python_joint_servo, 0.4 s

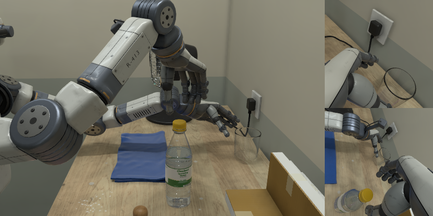R joints 99 11 -50 58 79 -92 -8, 537 -1 1140, 3 1 -100, 59 81 3, 61, tips 15 9 125, 21 85 126, 4 85 126, -12 86 122, -27 88 109. L joints 59 20 -26 63 7 -57 97, 726 240 979, 71 -38 -59, -48 -88 0, 96, tips 16 12 123, 21 -105 125, 4 -106 125, -12 -107 122, -28 -104 102. Torso joints 516. Camera 479 -645 1351, 3 94 -33, 100 -3 0
right.servo_j([1.725, 0.199, -0.868, 1.014, 1.377, -1.599, -0.145])
right.gripper.move(0.061)
right.move_thumb(0.015, 0.009, 0.125)
right.move_index(0.021, 0.085, 0.126)
right.move_middle(0.004, 0.085, 0.126)
right.move_ring(-0.012, 0.086, 0.122)
right.move_little(-0.027, 0.088, 0.109)
left.servo_j([1.022, 0.356, -0.459, 1.092, 0.115, -0.996, 1.689])
left.gripper.move(0.096)
left.move_thumb(0.016, 0.012, 0.123)
left.move_index(0.021, -0.105, 0.125)
left.move_middle(0.004, -0.106, 0.125)
left.move_ring(-0.012, -0.107, 0.122)
left.move_little(-0.028, -0.104, 0.102)
torso.move(0.516)

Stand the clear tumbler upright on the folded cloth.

left.servo_j([1.115, 0.238, -0.487, 0.786, 0.042, -0.821, 1.722])
left.move_thumb(0.015, 0.013, 0.124)
left.move_index(0.021, -0.106, 0.124)
left.move_little(-0.028, -0.104, 0.103)
